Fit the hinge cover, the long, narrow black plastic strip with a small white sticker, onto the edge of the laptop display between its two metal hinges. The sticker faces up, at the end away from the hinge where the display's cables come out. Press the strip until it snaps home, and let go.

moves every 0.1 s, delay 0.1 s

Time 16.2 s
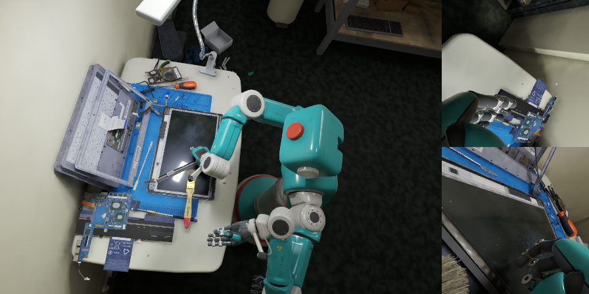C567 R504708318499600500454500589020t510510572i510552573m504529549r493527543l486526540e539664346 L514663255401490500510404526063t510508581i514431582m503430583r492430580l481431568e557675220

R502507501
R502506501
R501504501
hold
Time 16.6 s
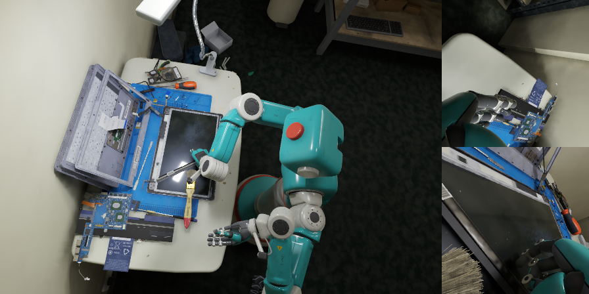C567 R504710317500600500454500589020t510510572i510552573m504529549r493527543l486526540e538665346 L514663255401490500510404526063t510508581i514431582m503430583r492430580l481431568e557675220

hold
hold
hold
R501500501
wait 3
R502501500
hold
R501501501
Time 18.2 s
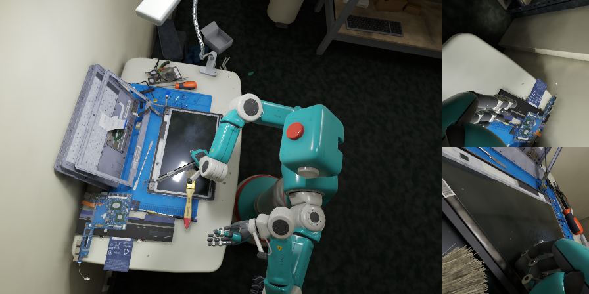C567 R503711318500600500454500589012t511516572i511547572m504529549r493527543l486526540e538666346 L514663255401490500510404526063t510508581i514431582m503430583r492430580l481431568e557675220

hold
Rt500502500i500498500m500500498r500500498l501500498
Rt500502500i500498500m500500498r500500498
Ri500498500m500500498l500500498
Rt500502500i500497500m500500498
Rt500503500r500501499
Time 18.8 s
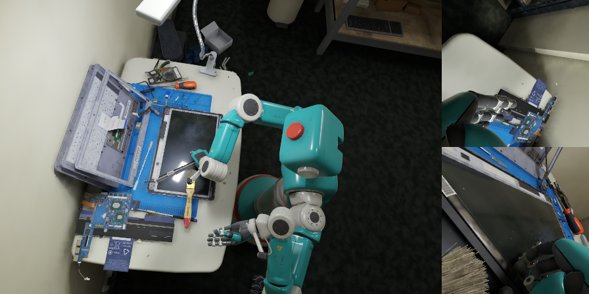C567 R504711317500600500454500589007t511519571i511544572m504529545r494526540l486526536e538666346 L514663255401490500510404526063t510508581i514431582m503430583r492430580l481431568e557675220

Rl500501499
Rt501503499i501497499
hold
Rt501503499
R502498501
R502496501e501496497
R501493501
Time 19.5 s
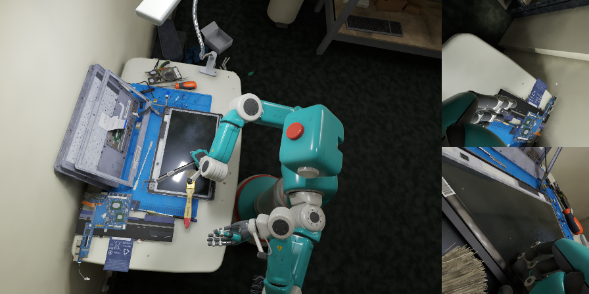C567 R504711318500600500454500589006t511520572i512544572m504529544r494527539l486527535e538665346 L514663255401490500510404526063t510508581i514431582m503430583r492430580l481431568e557675220

R501491501
R501490501t500503499i500497499
R501490501
R501492500
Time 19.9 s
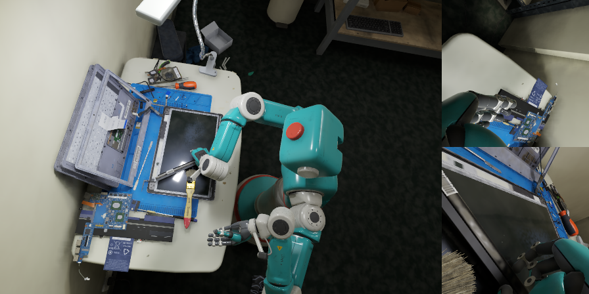C567 R504708318500600500454500589006t512520572i512543572m504529544r494527539l486527535e539663346 L514663255401490500510404526063t510508581i514431582m503430583r492430580l481431568e557675220

R502494500
Ri500496499
hold
R501499501
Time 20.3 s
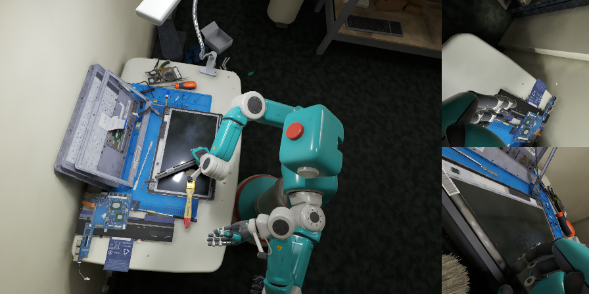C567 R504706317500600500454500589006t511520572i511543572m504529544r494527539l486527535e539662346 L514663255401490500510404526063t510508581i514431582m503430583r492430580l481431568e557675220

hold
hold
R500500502500499500500
R498500503500498500500
R495500504500495500500
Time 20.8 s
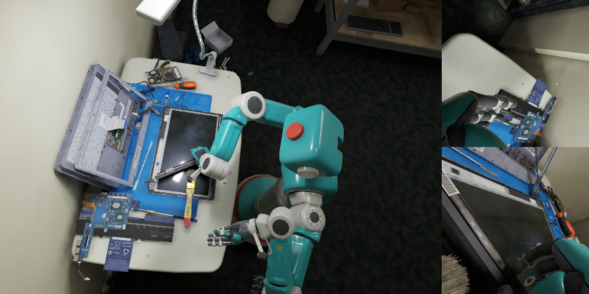C567 R503706318500600500453500588006t511520572i511543572m504529544r494527539l486527535e539662346 L514663255401490500510404526063t510508581i514431582m503430583r492430580l481431568e557675220

R492499506500492500500
R489499508500489499500
R486499509500487499500
R485500509500486500500
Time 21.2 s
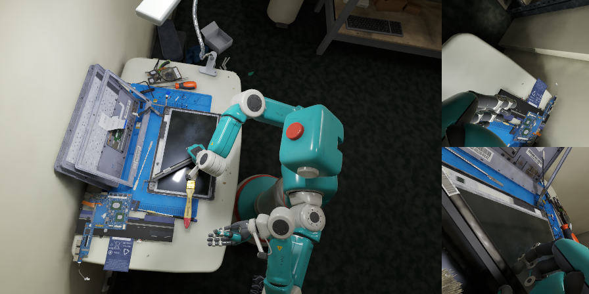C567 R500705320501600500444500583006t511520572i511543572m504529544r494527539l486527535e539662348 L514663255401490500510404526063t510508581i514431582m503430583r492430580l481431568e557675220

R485499509500485500500
R485499509500485500500
R485499509500486500500
R485500509500486500500
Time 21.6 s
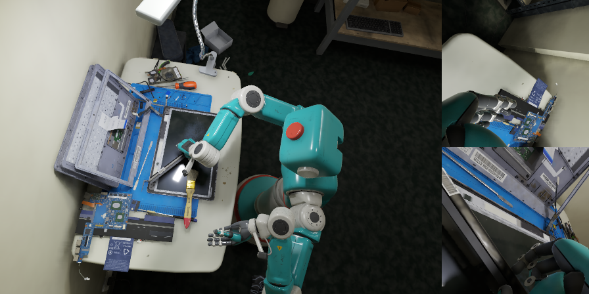C567 R493705323501600501428500569006t511520572i511543572m504529544r494527539l486527535e539664352 L514663255401490500510404526063t510508581i514431582m503430583r492430580l481431568e557675220

R485500510500486500500
R485499510500485500500
R485499509500485500500
R485500509500486499500
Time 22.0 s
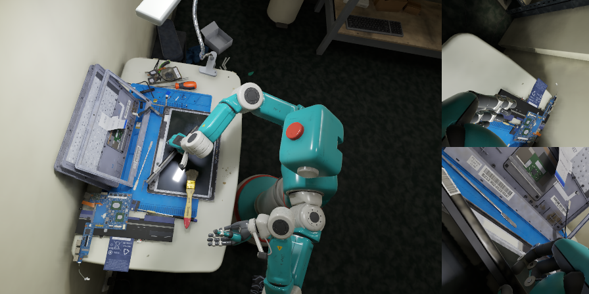C567 R486706327502600501415501552006t511520572i511542572m504529544r494527539l486527535e539665355 L514663255401490500510404526063t510508581i514431582m503430583r492430580l481431568e557675220

R485499510500486499500
R485499510500486500500
R486500509500486500500
R486503509500485500500t500504499
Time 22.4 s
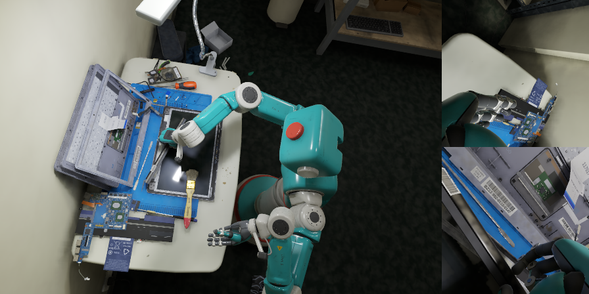C567 R478705331503600502405502531005t511520572i511542572m504529544r494527539l486527535e539669357 L514663255401490500510404526063t510508581i514431582m503430583r492430580l481431568e558675220

R486505509501486500500
R488505508500488500500
R491505506500490500500
R495504504500493500500
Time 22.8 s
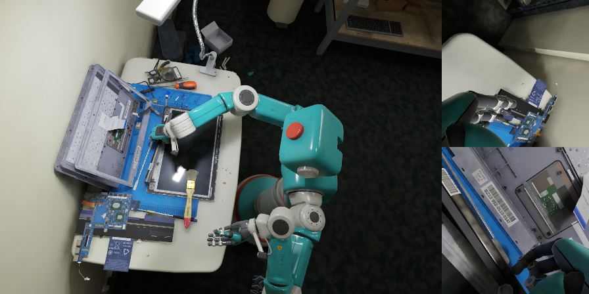C567 R472707334503600503401502514005t511521572i511542572m504529544r494527539l486527535e538672356 L514663255401490500510404526063t510508581i514431582m503430583r492430580l481431568e558675220

R498503503500496500500
hold
hold
hold
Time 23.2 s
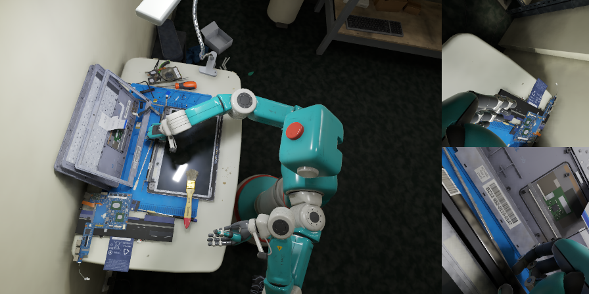C567 R470709336503600503400503506005t511521572i511542572m504529544r494527539l486527535e537674355 L514663255401490500510404526063t510508581i514431582m503430583r492430580l481431568e558675220

hold
hold
R504499500
hold
hold
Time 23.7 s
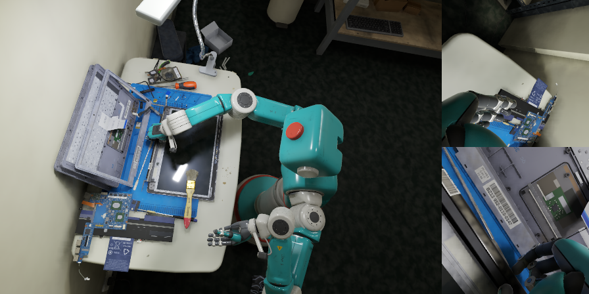C567 R470709335503600503400502507005t511521572i511542572m504529544r494527539l486527535e537674355 L514663255401490500510404526063t510508581i514431582m503430583r492430580l481431568e558675220

hold
R503501501500499500500
R503502501499498500500
R502503501499498500500
R502503501
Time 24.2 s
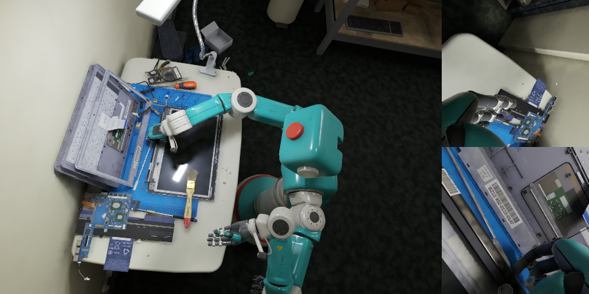C567 R470709335503600503400503505005t511521572i511542572m504529544r494527539l486527535e537674356 L514663255401490500510404526063t510508581i514431582m503430583r492430580l481431568e558675220

R502503501
R503502501
R503501501
hold
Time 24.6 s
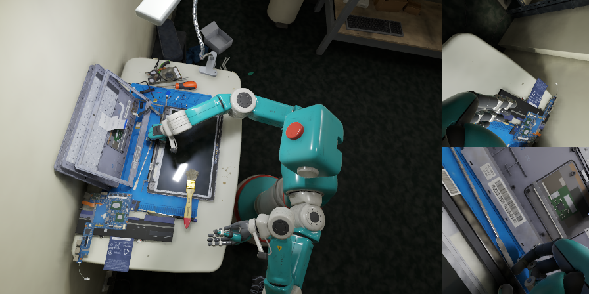C567 R470711336503600502400503504005t511521572i511542572m504529544r494527539l486527535e537675356 L514663255401490500510404526063t510508581i514431582m503430583r492430580l481431568e558675220

hold
R501500501496500500500
R500499501492500500500t500501499i500498499m500500501r500500501l500500501
R500499501488500501500t500497500i500501500m500500503l500499503
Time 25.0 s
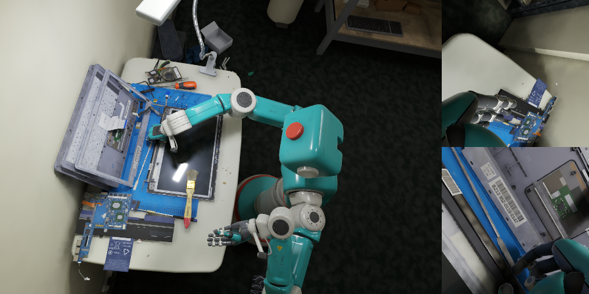C567 R470711336503600500400503504004t511521572i511542572m504529544r494527539l486527535e537675356 L514663255401490500510404526063t510508581i514431582m503430583r492430580l481431568e558675220

R501499502487500501500t500495500i500504500m500500504r500498503l500500502
R502500501486501500500m500500504l500500502
R502500501486501501500t500496501i499503501r500499502l500500501
R502500501485500501500t500497501r500501502l500499502
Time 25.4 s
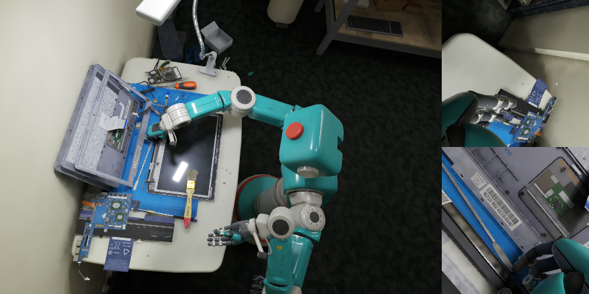C567 R469711335502598482400503504010t510517572i511545572m504529548r494526542l486527538e538677359 L514663255401490500510404526063t510508581i514431582m503430583r492430580l481431568e558675220

R503499501485500501500e501504507
R504499501486500501500t501498500
R505499501487500501500t502499500
R505500500491501500500
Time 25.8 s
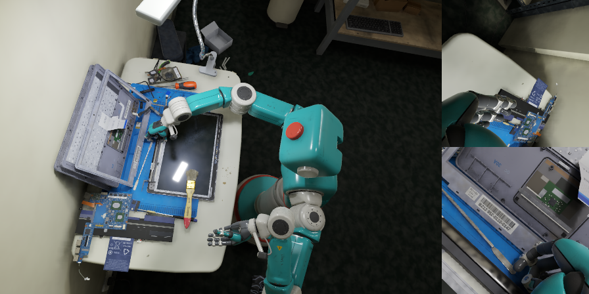C567 R469710335500592460400502504013t509515572i511547573m504529549r494527544l486526540e540680365 L514663255401490500510404526063t510508581i514431582m503430583r492430580l481431568e558675220

R505500500
R504499500499500500500t500501500
hold
hold
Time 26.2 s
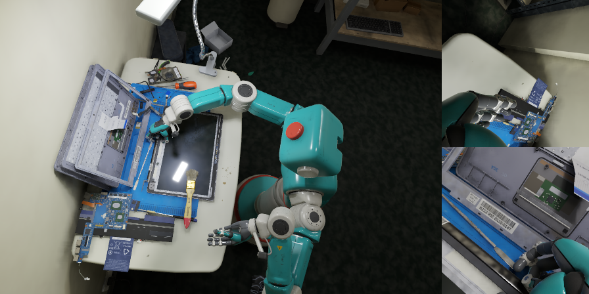C567 R470710335500589455400503504013t511514572i511547573m504529549r494527544l486526540e540680366 L514663255401490500510404526063t510508581i514431582m503430583r492430580l481431568e558675220

Rt500501500
hold
R502496500
R502493500
R503492499502501503500
R503492499505503506500
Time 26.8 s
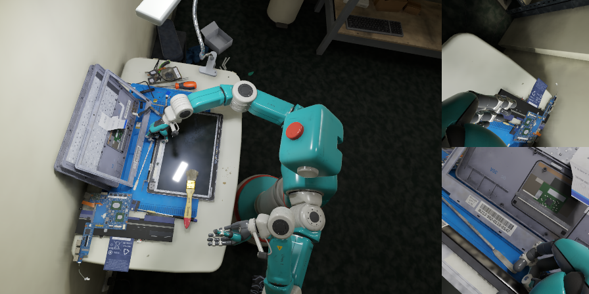C567 R470709335500589455400503504012t511516572i511547573m504529549r494527544l486526540e540680366 L514663255401490500510404526063t510508581i514431582m503430583r492430580l481431568e558675220

R503493498507504509500
R504493497508505511500
R504494496509506512500
R504494496509506513500
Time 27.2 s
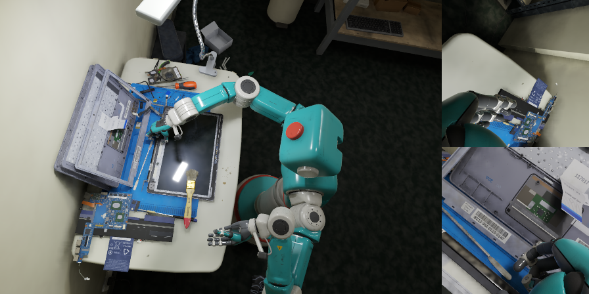C567 R470706334485593466401488510012t511516572i511547573m504529549r494527544l486526540e542675369 L514663255401490500510404526063t510508581i514431582m503430583r492430580l481431568e558675220

R503494496509506513500
R503494496509505513500
R503494496509505513500
R503494497509505512500
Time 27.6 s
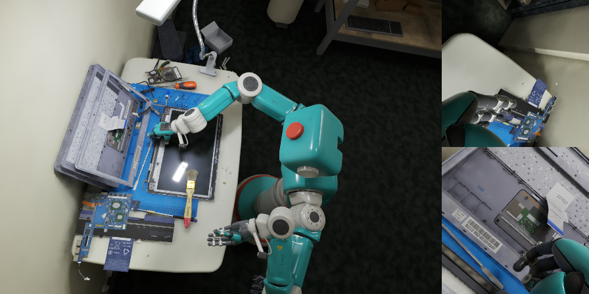C567 R471704332465592481407468515012t511516572i511547573m504529549r494527544l486526540e543674370 L514663255401490500510404526063t510508581i514431582m503430583r492430580l481431568e558675220

R502496498506504508500
hold
hold
hold
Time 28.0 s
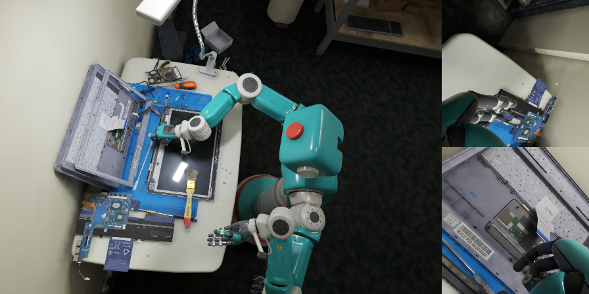C567 R471703332456589489411458517012t511516572i511547573m504529549r494527544l486526540e542674369 L514663255401490500510404526063t510508581i514431582m503430583r492430580l481431568e558675220

hold
hold
R501499501
R500499501
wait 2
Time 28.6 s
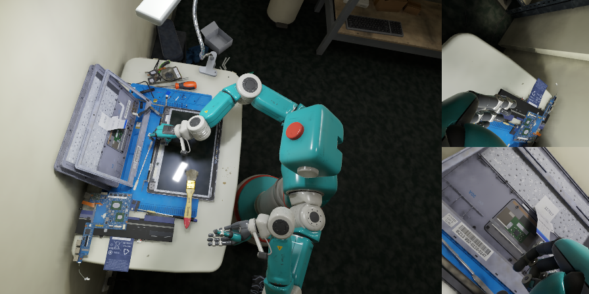C567 R470702332456589489411458517012t511516572i511547573m504529549r494527544l486526540e542674369 L514663255401490500510404526063t510508581i514431582m503430583r492430580l481431568e558675220

hold
Rt502501500i500502501m500500501
Rt516510501i500514504m500500510r500499504
Rt529522496i502531502m498519530r499504521l500499509
Rt530534487i506541492m498554529r497531535l495514526
Rt515539479i505532487m499567509r495565518l489543524
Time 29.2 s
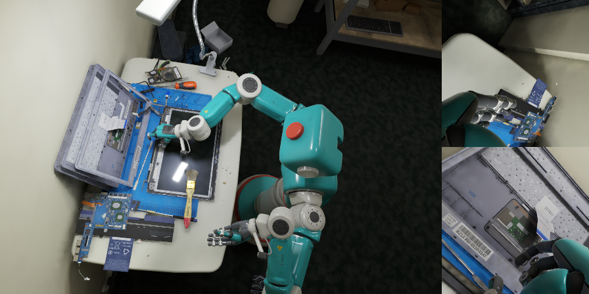C567 R470702332456589489411458517014t534529573i511570578m503536572r493527558l486524545e542674369 L514663255401490500510404526063t510508581i514431582m503430583r492430580l481431568e558675220

Rt499533479i505516489m501550490r496560501l486554506
Rt492521485m501521488l492538493
Rt496507494i501499501m500505496r500509494l498513492
Rt497497503i496485512m500486508r500496503
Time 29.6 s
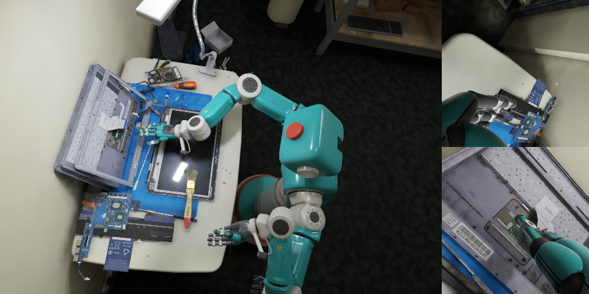C567 R470702332456589489411458517018t541567549i517593565m503597572r489590569l473577561e542674369 L514663255401490500510404526063t510508581i514431582m503430583r492430580l481431568e558675220

Rt495486509i494464519m500454509r501471511l502486508
Rt488477509i495448514m501437487r503444498l507463505
Rt481472502i499453504m501451469r504445473l511452485
Rt481475497i500472498m502478471r504468465l509465472
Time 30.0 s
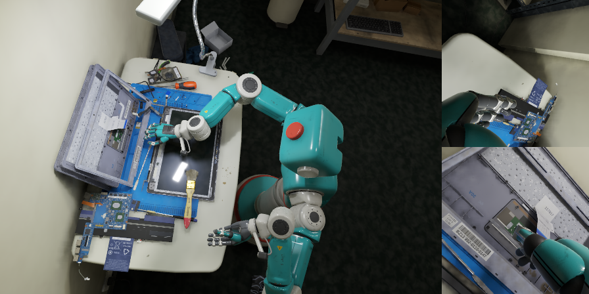C567 R470702332456589489411458517000t534555557i511560584m502551579r489559579l476560568e542674369 L514663255401490500510404526063t510508581i514431582m503430583r492430580l481431568e558675220

Rl506487476
Rt494493497m500499495
Rt497497499l500500497
R502501500t498498499i500499500
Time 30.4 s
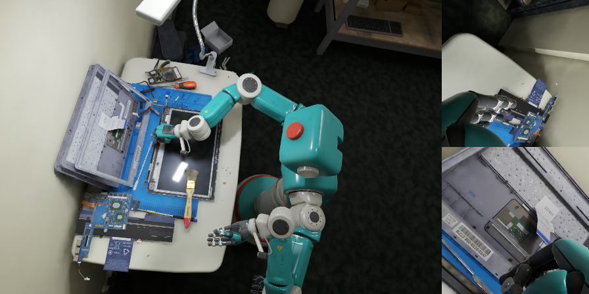C567 R470702332456589489411458517000t516531554i511532582m504529550r493527544l485525541e542674369 L514663255401490500510404526063t510508581i514431582m503430583r492430580l481431568e558675220

R502504500
R502506501
R502506501
R501506501
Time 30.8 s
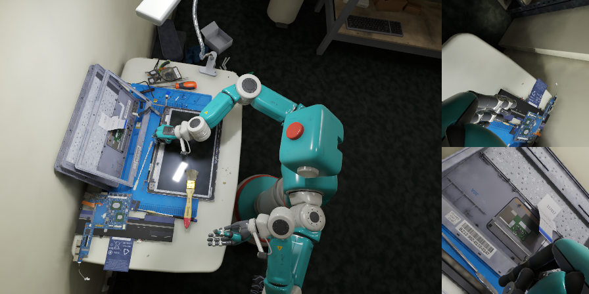C567 R470704332456589489411458517000t514529553i511531582m504528549r493527544l485525540e542675369 L514663255401490500510404526063t510508581i514431582m503430583r492430580l481431568e558675220

R501506501
R502504501e499500498
hold
R501500500
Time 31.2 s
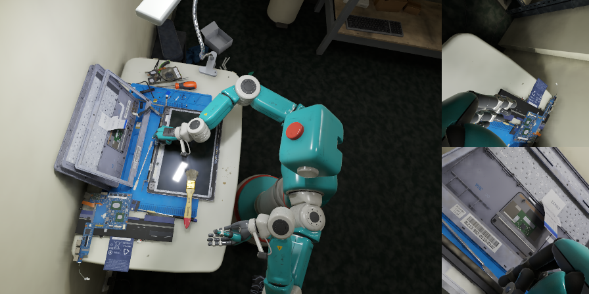C567 R470707332456589489411458517000t514529553i511531582m504528549r493527544l485525540e542676369 L514663255401490500510404526063t510508581i514431582m503430583r492430580l481431568e558675220

hold
hold
R502501501
R501504501
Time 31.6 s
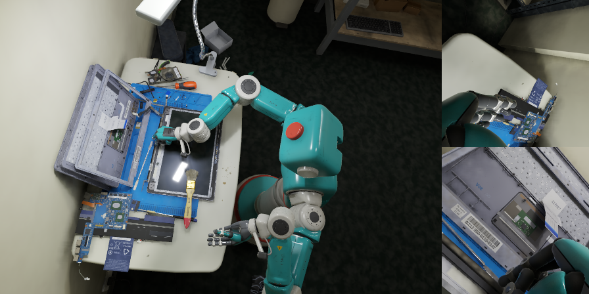C567 R470707332456589489411458517000t514529553i511531582m504528549r493527544l485525540e542675369 L514663255401490500510404526063t510508581i514431582m503430583r492430580l481431568e557675220

R501505501
R501504501
R502503501
R502504501
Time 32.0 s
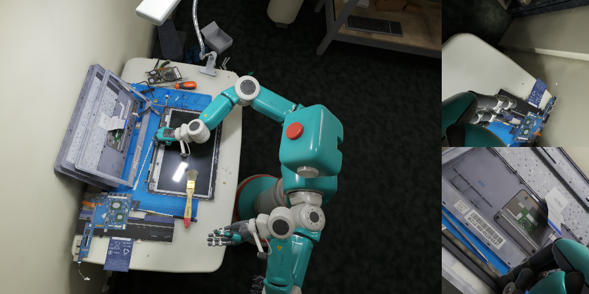C567 R470708332456589489411458517000t514529553i511532582m504528549r493527544l485525540e542676369 L514663255401490500510404526063t510508581i514431582m503430583r492430580l481431568e557675220

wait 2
Ri500499500
hold
R500502501
R500496501
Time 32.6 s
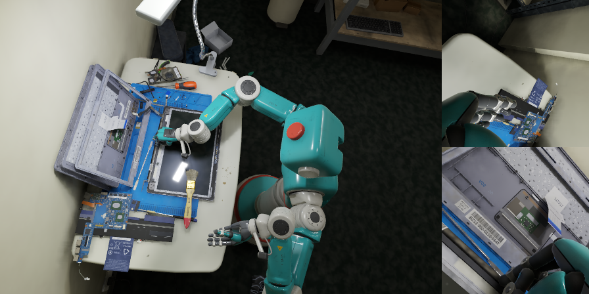C567 R470709332456589489411458517000t514529553i511533582m504528549r493527544l485525540e542677369 L514663255401490500510404526063t510508581i514431582m503430583r492430580l481431568e557675220

R501489501
R506480502499501500500i500499500
R512474504497502500500
R519470508496504500500
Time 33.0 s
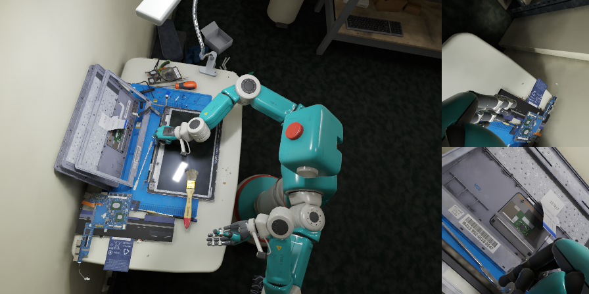C567 R471705332456589489411459517000t514529553i511532582m504528549r493527544l485525540e542675370 L513663255400490501510404526063t510508581i514431582m503430583r492430580l481431568e557675220

R523468510495505500500e514483515
R523471510495504500500
R520476509496504500500
R512486505i500501500
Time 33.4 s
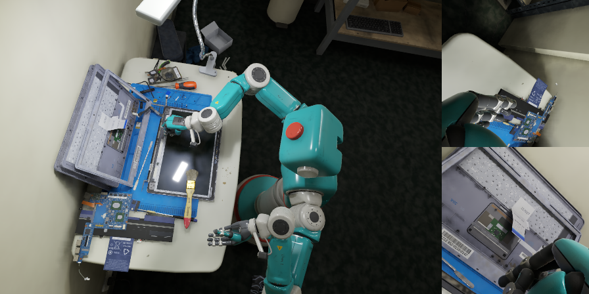C567 R479692336455588485412460525000t514529553i511531582m504528549r493527544l485525540e548668376 L514663255401490500510404526063t510508581i514431582m503430583r492430580l481431568e557675220

R505495502
Ri500501500
hold
hold
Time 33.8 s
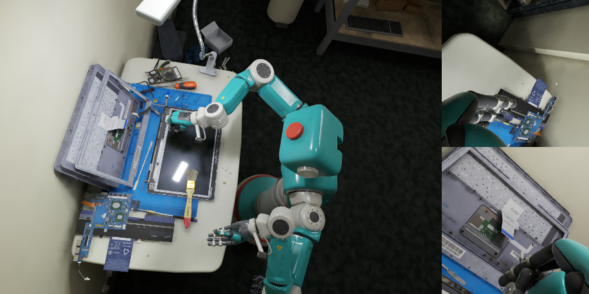C567 R482689337455588485413460528000t514529553i511532582m504528549r493527544l485525540e550667378 L514663255401490500510404526063t510508581i514431582m503430583r492430580l481431568e557675220

hold
hold
hold
hold
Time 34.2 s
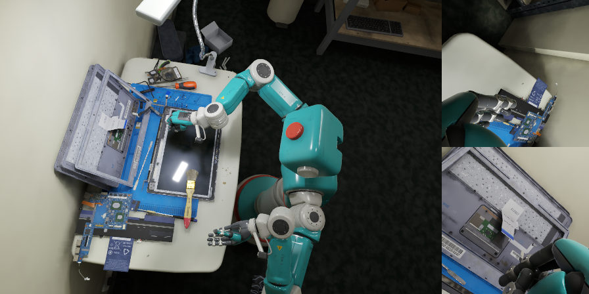C567 R482689337455588485413460528000t514529553i511532582m504528549r493527544l485525540e550667378 L514663255401490500510404526063t510508581i514431582m503430583r492430580l481431568e557675220

hold
hold
hold
hold
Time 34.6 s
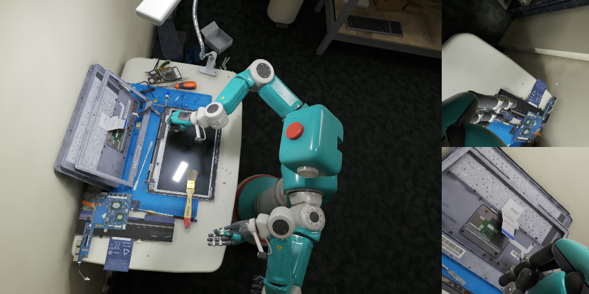C567 R482689337455588485413460528000t514529553i511532582m504528549r493527544l485525540e550667377 L514663255401490500510404526063t510508581i514431582m503430583r492430580l481431568e557675220

done
